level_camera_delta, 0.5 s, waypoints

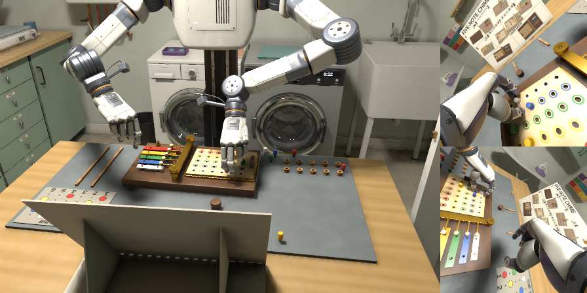R -259 468 895, 1 100 0, 78 0 -63, 30, tips 15 16 124, 15 77 125, 6 44 74, -10 40 66, -22 39 59. L 19 565 919, 5 99 -10, 15 9 99, 28, tips 15 -23 125, 24 -66 125, 7 -67 125, -10 -40 65, -22 -39 59. Base. Camera 1490, -1 48 88, 100 2 0

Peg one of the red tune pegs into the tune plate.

R500500500500500500499t500500500i500500500m500500499r500500500l500500500 L511472507507500504496t500497500i500500500m500500500r500500500l500500500 B500500500
